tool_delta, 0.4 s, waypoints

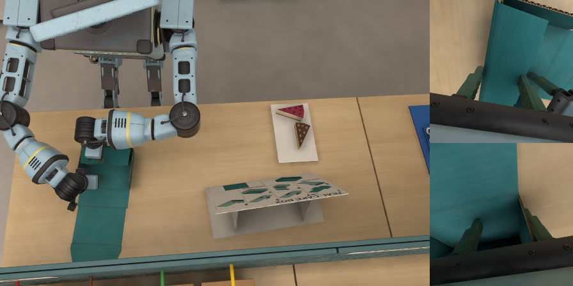R -403 1333 389, 0 91 42, -100 -1 1, 69. L -348 1267 465, 0 100 2, -3 2 -100, 60. Base. Camera 2090, 5 93 37, 100 -5 0

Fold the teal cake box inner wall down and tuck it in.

R504501512497500502501 L500502514498500500497 B500500500
